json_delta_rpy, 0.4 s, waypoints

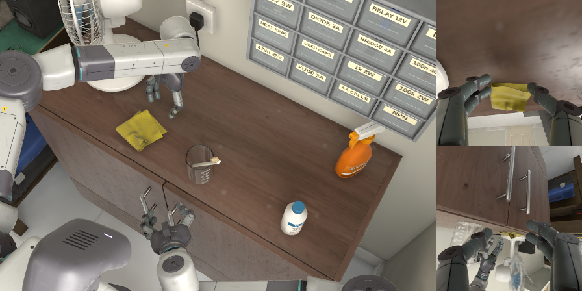R 406 110 826, 57 59 -57, -77 63 -13, 55, tips 0 -37 145, 12 36 146, -12 36 147. L 653 292 846, -30 9 -95, -28 -96 0, 59, tips 0 39 145, 12 -38 147, -12 -38 147. Camera 118 -215 1950, 41 25 -88, 53 -85 1

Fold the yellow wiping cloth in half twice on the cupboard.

{"right": {"position": {"x": 0.0, "y": 0.1, "z": 0.0}, "thumb": {"thumb_x": 0.0, "thumb_y": -0.3, "thumb_z": 0.0}, "index": {"index_x": 0.0, "index_y": 0.7, "index_z": 0.0}, "middle": {"middle_x": 0.0, "middle_y": 0.6, "middle_z": 0.0}}, "left": {"position": {"x": 1.5, "y": -0.1, "z": -1.5}, "rotation": {"roll": 0.0, "pitch": -0.6, "yaw": 1.0}, "grip": 0.46, "thumb": {"thumb_x": 0.0, "thumb_y": -1.4, "thumb_z": 0.0}, "index": {"index_x": 0.0, "index_y": 1.3, "index_z": 0.0}, "middle": {"middle_x": 0.0, "middle_y": 1.3, "middle_z": 0.0}}}
